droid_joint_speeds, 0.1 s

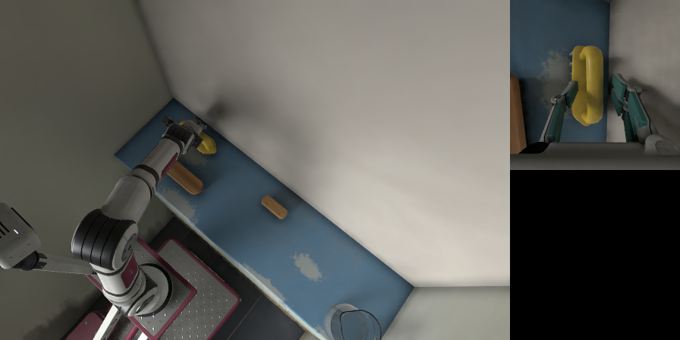R joints 1 11 23 116 10 26 99, 726 207 78, 39 30 -87, 91 0 41, 57. Torso joints 455. Camera 461 -261 1151, 26 20 -95, 64 -77 1

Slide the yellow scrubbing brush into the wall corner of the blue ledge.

[0.00, 0.00, 0.00, 0.00, 0.01, 0.01, -0.01, 0.86, 0.000]
